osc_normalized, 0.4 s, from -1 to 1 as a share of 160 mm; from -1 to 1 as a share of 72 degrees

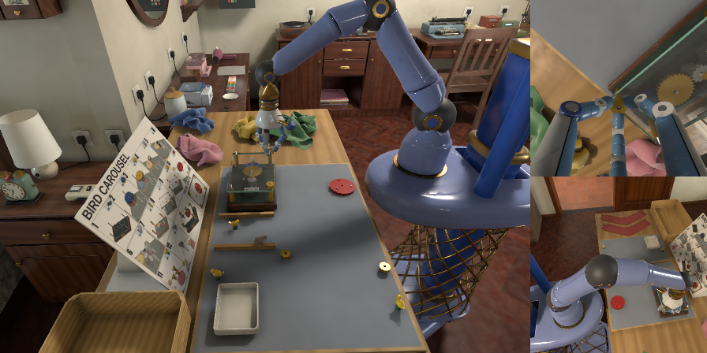R 539 -66 100, 0 0 -100, 96 27 0, 17, tips 0 -17 145, 15 9 146, -14 7 145. Base. Camera 556 849 648, 0 -81 -58, -100 2 -3

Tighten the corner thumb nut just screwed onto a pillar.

[-0.001, 0.002, -0.001, 0.000, 0.000, -0.631, 0.96, 0.000, 0.000, 0.000, 0.000, 0.000, 0.000, 0.000, 0.000, 0.000, 0.000, 0.000, 0.000]
